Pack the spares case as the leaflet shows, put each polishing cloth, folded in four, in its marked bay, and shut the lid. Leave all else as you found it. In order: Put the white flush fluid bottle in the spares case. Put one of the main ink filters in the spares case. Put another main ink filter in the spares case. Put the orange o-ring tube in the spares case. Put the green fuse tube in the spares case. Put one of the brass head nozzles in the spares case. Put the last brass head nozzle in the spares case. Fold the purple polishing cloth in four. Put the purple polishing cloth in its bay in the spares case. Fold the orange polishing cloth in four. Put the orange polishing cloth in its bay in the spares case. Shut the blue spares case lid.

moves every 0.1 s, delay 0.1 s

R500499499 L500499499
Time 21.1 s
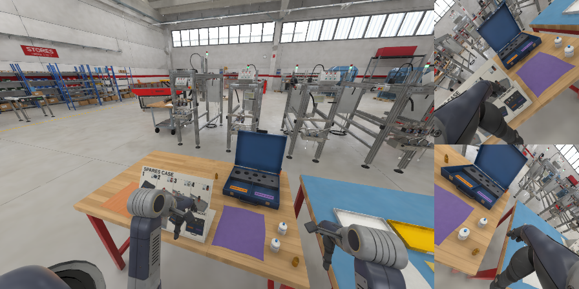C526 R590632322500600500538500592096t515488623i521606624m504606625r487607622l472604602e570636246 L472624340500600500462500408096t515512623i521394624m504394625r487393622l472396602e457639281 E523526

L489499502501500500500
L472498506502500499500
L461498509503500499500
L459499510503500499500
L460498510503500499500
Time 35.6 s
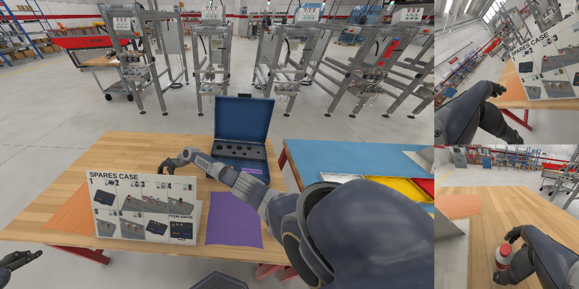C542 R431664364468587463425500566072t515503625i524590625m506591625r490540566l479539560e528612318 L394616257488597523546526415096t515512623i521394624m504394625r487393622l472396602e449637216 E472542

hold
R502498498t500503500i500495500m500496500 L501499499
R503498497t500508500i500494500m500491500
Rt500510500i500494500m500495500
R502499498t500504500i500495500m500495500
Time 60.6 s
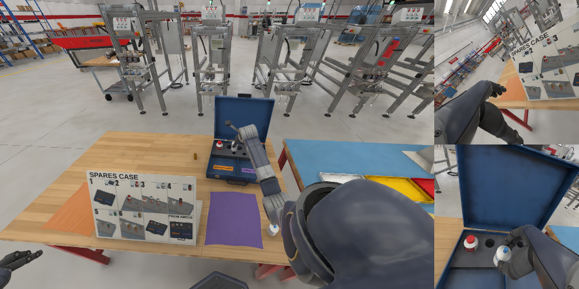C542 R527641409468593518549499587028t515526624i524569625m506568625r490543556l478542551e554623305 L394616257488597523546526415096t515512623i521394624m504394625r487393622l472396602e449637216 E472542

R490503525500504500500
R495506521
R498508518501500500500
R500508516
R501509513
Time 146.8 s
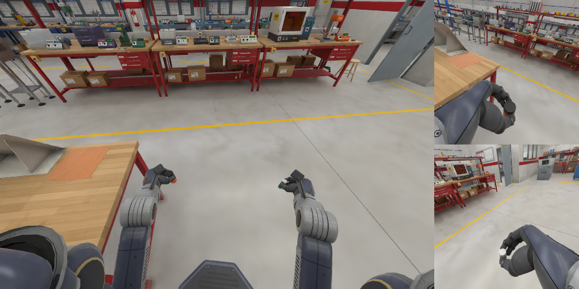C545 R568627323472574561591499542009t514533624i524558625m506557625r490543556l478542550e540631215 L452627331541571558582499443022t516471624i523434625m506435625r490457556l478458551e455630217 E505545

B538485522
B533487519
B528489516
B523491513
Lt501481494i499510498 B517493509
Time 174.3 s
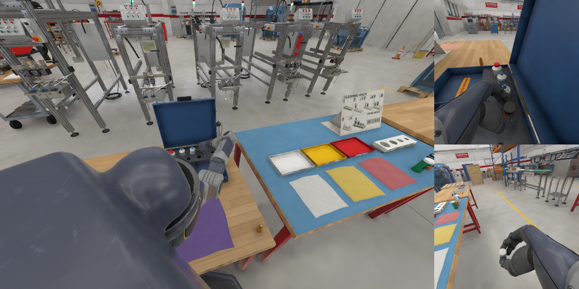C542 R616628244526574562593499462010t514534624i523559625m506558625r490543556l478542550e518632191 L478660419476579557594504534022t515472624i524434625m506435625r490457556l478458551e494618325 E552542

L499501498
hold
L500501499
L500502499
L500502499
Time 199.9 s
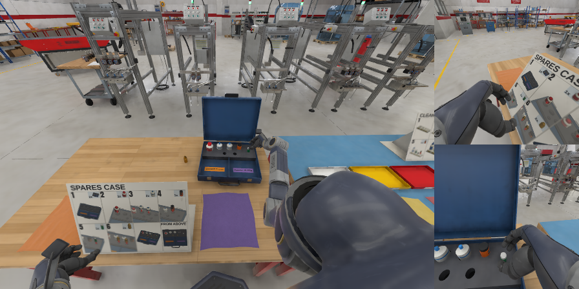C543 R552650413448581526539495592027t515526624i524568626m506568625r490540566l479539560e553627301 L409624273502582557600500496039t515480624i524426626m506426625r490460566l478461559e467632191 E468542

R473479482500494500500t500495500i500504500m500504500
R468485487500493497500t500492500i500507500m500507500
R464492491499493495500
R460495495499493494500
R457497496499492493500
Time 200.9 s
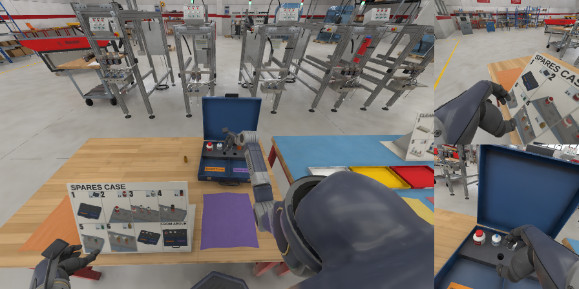C542 R512643404460591511513494599042t515518624i524575626m506575625r490540566l479539560e546629301 L409624273502582557600500496039t515480624i524426626m506426625r490460566l478461559e468632191 E468542

R459500496499493493500
R459501495499493493500
R457501496499492493500
R457499497499493493500
R458498498499493493500
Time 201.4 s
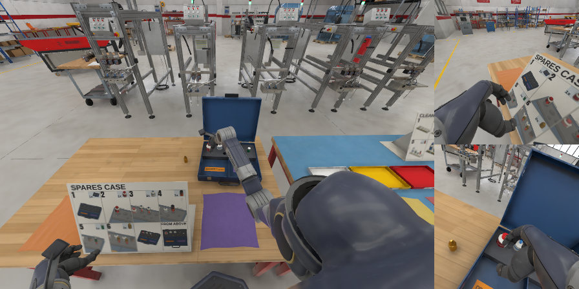C542 R490644402472596504498495600042t515518624i524575626m506575625r490540566l479539560e541625308 L409624273502582557600500496039t515480624i524426626m506426625r490460566l478461559e468632191 E468542

R458498498499493494500
R459499497499493493500
R461500496499493493500
R464502496499493494500
R469506497
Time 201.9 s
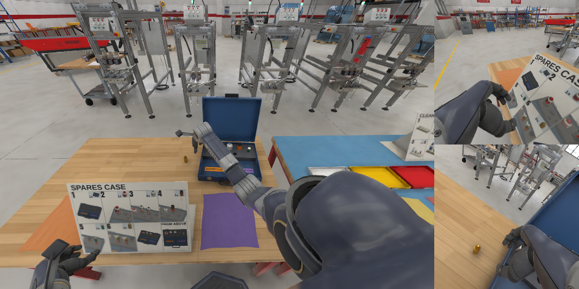C542 R468644401484599499484499599042t515518624i524575626m506575625r490540566l479539560e530617317 L410624273502582557600500496039t515480624i524426626m506426625r490460566l478461559e468632191 E468542

R474510500500499499500
R479512502
R483512502
R486513501
R488513501
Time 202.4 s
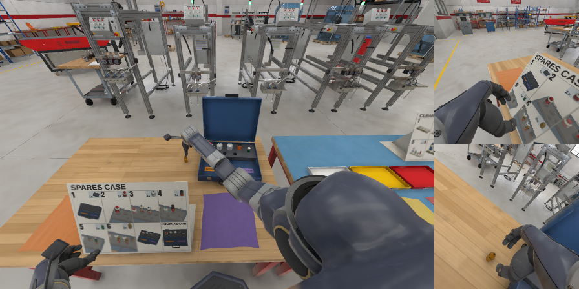C542 R455650401487599498482500598042t515518624i524575626m506575625r490540566l479539560e522611320 L410624273502582558600500496039t515480624i524426626m506426625r490460566l478461559e468632191 E468542

R492512501
R496511502
R498512501
R499511500
R500506499
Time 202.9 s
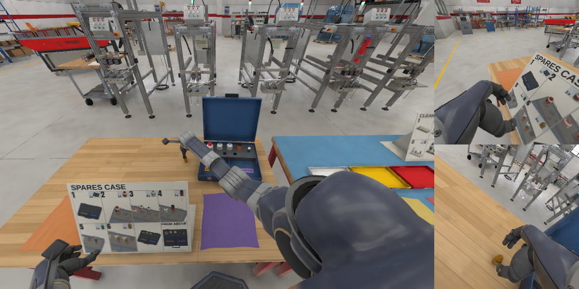C542 R451657402487599498482500598042t515518624i524575626m506575625r490540566l479539560e518610320 L410624273502582558600500496039t515480624i524426626m506426625r490460566l478461559e468632191 E468542

hold
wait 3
R501500499
hold
hold
R501499500
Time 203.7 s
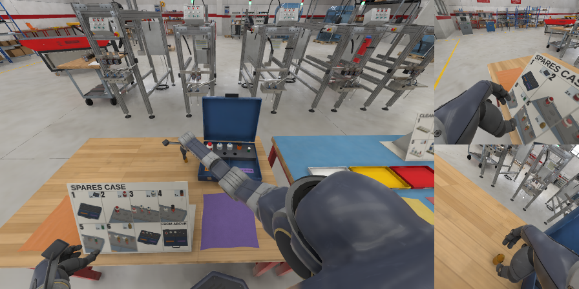C542 R452659402486599498482500598042t515518624i524575626m506575625r490540566l479539560e518610320 L410624273503582558600500496039t515480624i524426626m506426625r490460566l478461559e468632191 E468542

hold
hold
R500502498t500502500i500498500m500499500
R500506497t500507499i500496499m500497499r500501499l500500499
R500508497500499500500t500502500i500498500m500499500r500501500
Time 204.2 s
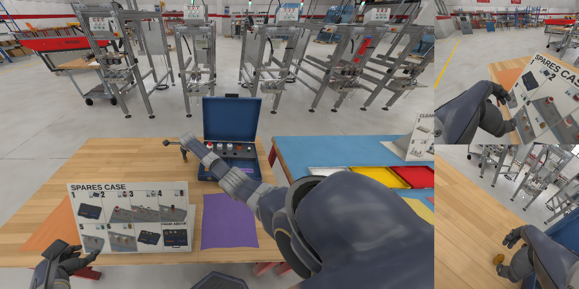C542 R452660402486599498482500598040t515519624i524574626m506575625r490540566l479539560e518610320 L410624273502582558600500496039t515480624i524426626m506426625r490460566l478461559e468632191 E468542

R500508498t500505500i500497500m500497500r500500499
R501507499t500500501i500499500r500500501
R501506499t500502500i500498500r499500500
R501505499t500498500i500501500r500500501l500500501
R500504499t500499500i500501500
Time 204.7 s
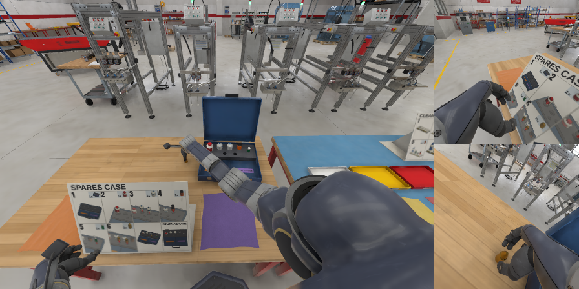C542 R452664402487599498481500598032t515524624i524571625m506571625r490540566l479539559e518610319 L410624273502582558600500496039t515480624i524426626m506426625r490460566l478461559e468632191 E468542

hold
hold
Rt500503500i500496500m500497500
Ri500498500m500499500r500500499l500500499
R501499499i500497500m500498500
Rt500503500
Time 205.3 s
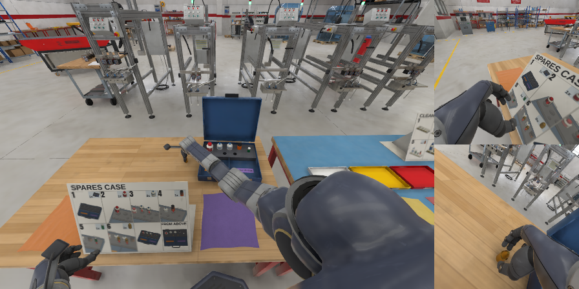C542 R451665402486599498481500598030t515525624i524569625m506569625r490540566l479539560e517610319 L410624273503582558600500496039t515480624i524426626m506426625r490460566l478461559e468632191 E468542

Rt500507498i500496499m500496499r500500498l500501498
Rt500499500i500499500m501500500r500500501l500500501
Rt500503500i500498500m500498500r499500500l501500500
Rt500499501m500498501r500500501l501500501
Rt500501500m500499500
Rt500507498i499496499m500496499r500500498l500500499
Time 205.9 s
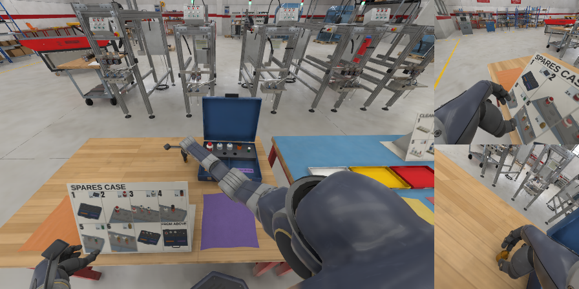C542 R452665402486599498481500598022t515529624i524566625m506566625r490540565l479539559e517610319 L410624273503582558600500496039t515480624i524426626m506426625r490460566l478461559e468632191 E468542

Rt500501500i500499500m500499500r499500500l500500501
Rt500504499i500498499m500497499r500500499l500500499
Rt500500502i501498501m500496501r500500501l500500501
Rt500501501r500500501
Rt500497501i500497501m500502501
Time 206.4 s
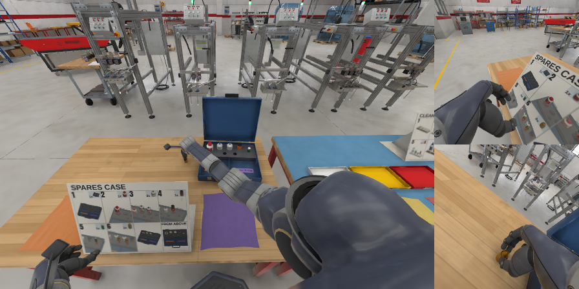C542 R452665402486599498481500598016t515532624i524562625m506562625r490540565l479539559e517610319 L410624273502582558600500496039t515480624i524426626m506426625r490460566l478461559e468632191 E468542

Ri500494500
Ri500494500
Ri500494500
Ri499493500
Rt500504499i499498499m500497499
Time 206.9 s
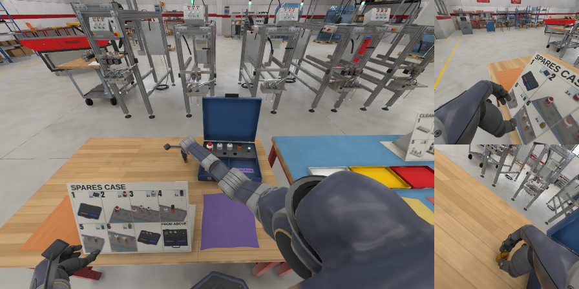C542 R452665402486599498481500598016t515529625i524555626m506565626r490540566l479539560e517610319 L410624273503582557600500496039t515480624i524426626m506426625r490460566l478461559e468632191 E468542

Rt500509498i499496498m500494498r500500498l500500498
Rr500500497l501500497
Rt500506499m500497499r500500497
Rt500504499
Rt500501500i499500500m500499500r500500501l500500501
Rt500499500i500501500m500501500r500500502
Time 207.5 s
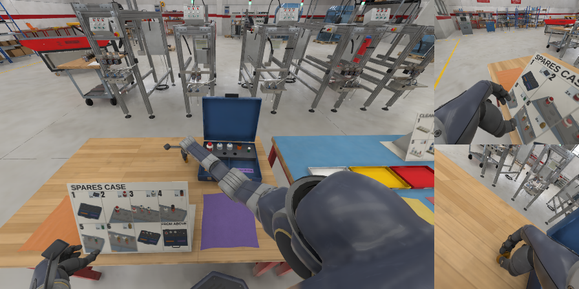C542 R452665402486599498481500598008t515534624i523552625m507562625r490540563l479539557e517610319 L410624273503582558600500496039t515480624i524426626m506426625r490460566l478461559e468632191 E468542

Rt500497500i500503500m500502500
Rt500496500i500504500m500504500l500500501
Rt500495500i500505500m500505500
Rt500495500i500512500m500503500
Rt500498500m500501500r500500501l500500501
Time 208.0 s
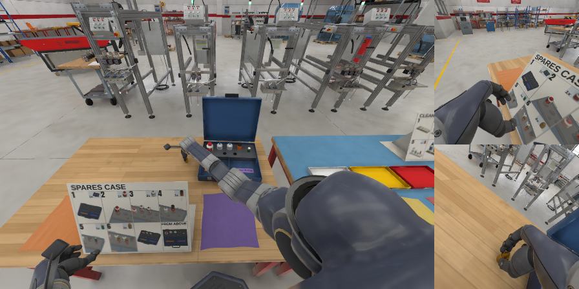C542 R452665402487599498481500598017t515529624i523556625m507566625r490540565l478539559e517610319 L410624273503582557600500496039t515480624i524426626m506426625r490460566l478461559e468632191 E468542

Rm500499500
hold
Rt500498500i501503500m500501500
R501498499
hold
R503497498
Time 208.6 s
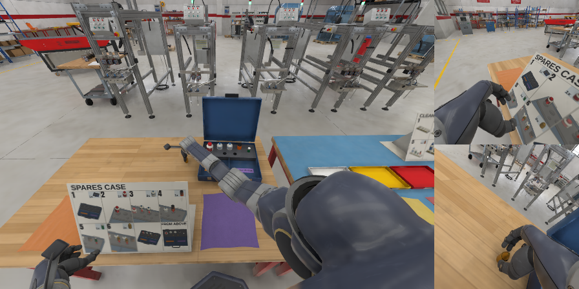C542 R452665402486599498481500598027t515526624i524568625m507568625r490540566l478539559e517611319 L410624273502582558600500496039t515480624i524426626m506426625r490460566l478461559e468632191 E468542

R505497498
hold
hold
hold
Rt500504500i500497500m500497500
hold
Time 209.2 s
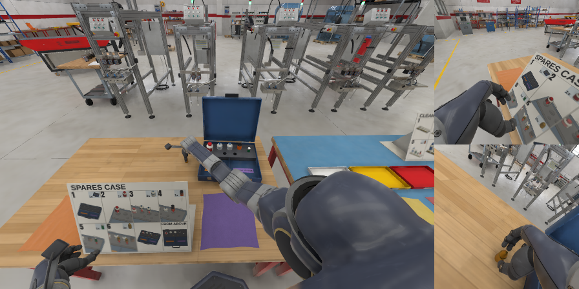C542 R453664402486599498481500598028t515525624i524568625m507568625r490540566l478539559e519611319 L410624273503582558600500496039t515480624i524426626m506426625r490460566l478461559e468632191 E468542

hold
Rt500503499i499500500l501500500
Rt500500501i500499500
Rt500502499i499500500m500498499
Rt500501500i500499500m500497500
Rt500504500i500497500m500496500
Rt500502501i500497501m500496501
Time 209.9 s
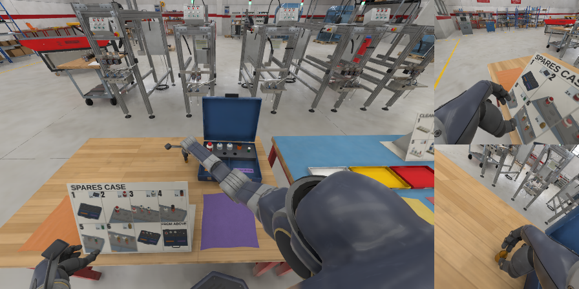C542 R453664402486599498481500598019t515531624i523565625m507564625r490540566l479539559e519611319 L410624273502582558600500496039t515480624i524426626m506426625r490460566l478461559e468632191 E468542

Rt500503501i500497501m500496501
Rt500504500i500496500m499500500
Rt500500499i500494500
R501499499i500494500m500501499
Rt500504499i500499499m500498499
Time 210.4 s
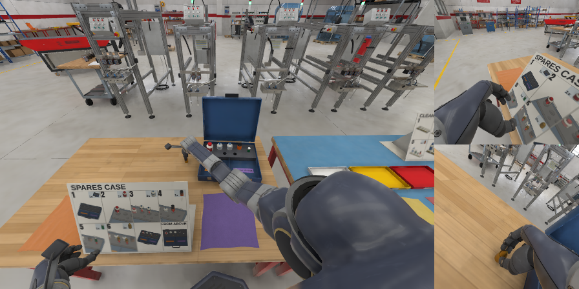C542 R453664402486599498481500598013t515533625i524560626m506561626r490540566l479539559e519611319 L410624273502582558600500496039t515480624i524426626m506426625r490460566l478461559e468632191 E468542

Rt501510498i500499499m500496499r500500499l500500499
Rt501509498i500500499r500500497l500500497
Ri499498499
Ri499497499m500494498r500500497l501500497
Rt500508498i499496498m500493497r500500497
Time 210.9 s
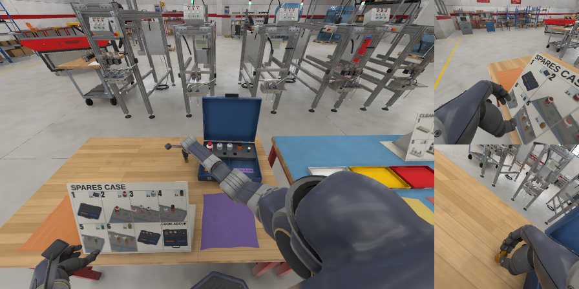C542 R453664402486599498481500598011t515535624i524560625m506562626r490540563l479539557e519611319 L410624273502582558600500496039t515480624i524426626m506426625r490460566l478461559e468632191 E468542

Ri499496499l501501498
Rr500500497l500501498
Rt501508498l500500498
Rr500501497l500500498
R500498499
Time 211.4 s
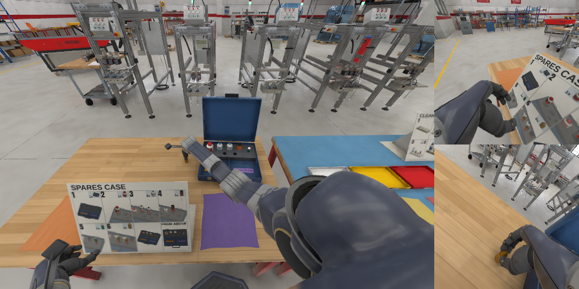C542 R453664402486599498481500598010t515535624i523559625m506561626r490540559l479540553e519611319 L410624273502582558600500496039t515480624i524426626m506426625r490460566l478461559e468632191 E468542

R500497499
R500495499r500501499l500501499
R500494499
R501492500
R501488500r499501499l500501499
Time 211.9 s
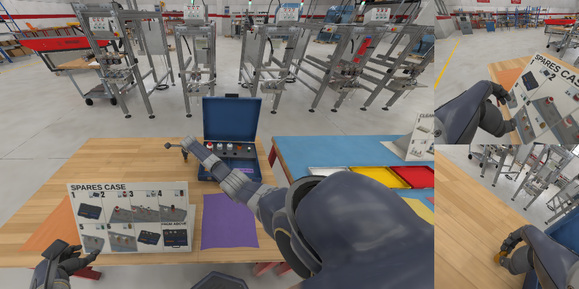C542 R453662402487599498481500598010t515535624i523559625m506560625r490541557l478541552e519611319 L410624273503582558600500496039t515480624i524426626m506426625r490460566l478461559e468632191 E468542

R501485500e503497505
R502484499e504497505
R503484499t501510497r500501499
R501484498t501511496i499495498m500493497
R501484498t501512496
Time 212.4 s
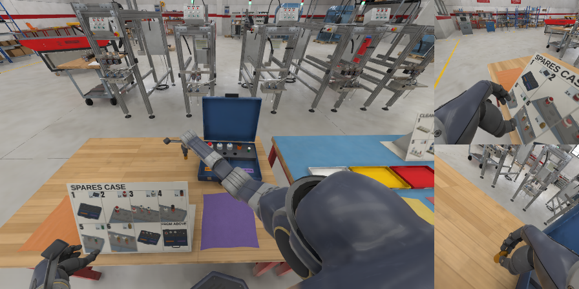C542 R454655402486599498481500598010t515535624i523559625m506560625r490542556l478542551e520611320 L410624273502582558600500496039t515480624i524426626m506426625r490460566l478461559e468632191 E468542

R502484499
R502484500
R502485499
R501489499
hold
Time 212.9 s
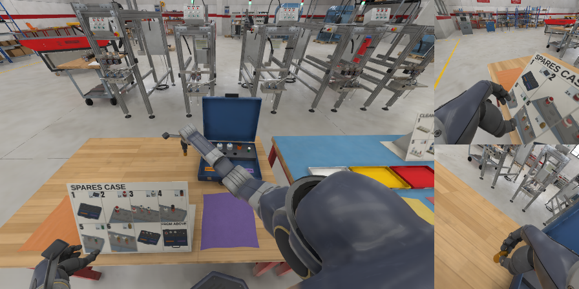C542 R454647402486599498482500598009t515535624i523559625m507560625r490543556l478542551e521610321 L410624273503582557600500496039t515480624i524426626m506426625r490460566l478461559e468632191 E468542

R500498499
hold
hold
R509497498501506499500
R517496498501513498500
R520497499501515498500
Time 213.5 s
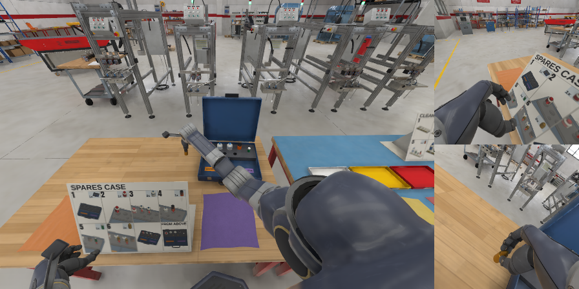C542 R457646402487599499488499599009t515535624i523559625m507560625r490543556l478542551e521610321 L410624273503582557600500496039t515480624i524426626m506426625r490460566l478461559e468632191 E468542

R520497500501515498500
R520498499501515498500
R520497499501515498500m499492496
R521497500501515498500
R521498501501515498500
